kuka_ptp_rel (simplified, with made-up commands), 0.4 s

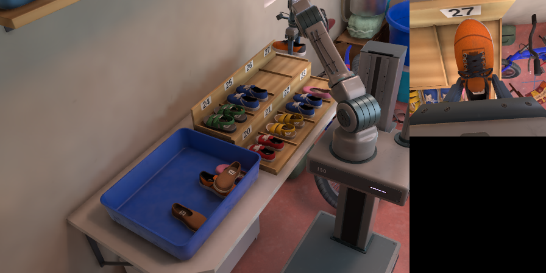R joints 120 51 -32 60 28 75 -60, -402 -468 197, 1 -5 -100, -100 -1 -1, 59. Torso joints 609. Base. Camera 1201 318 1076, -59 -53 -61, -59 80 -12

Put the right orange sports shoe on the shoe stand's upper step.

PTP_REL {A1 1.76, A2 4.94, A3 1.44, A4 -1.61, A5 1.20, A6 -3.42, A7 -0.75}
GRIP(49.4)
